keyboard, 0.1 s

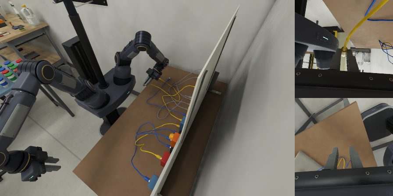R -421 580 151, 24 96 18, -59 -1 81, 25. L -58 727 778, -65 53 -54, 64 0 -77, 12. Base. Camera 1652, -5 76 65, 100 6 0

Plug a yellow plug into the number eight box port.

L> a4 r3 s7 k1 q4 x12
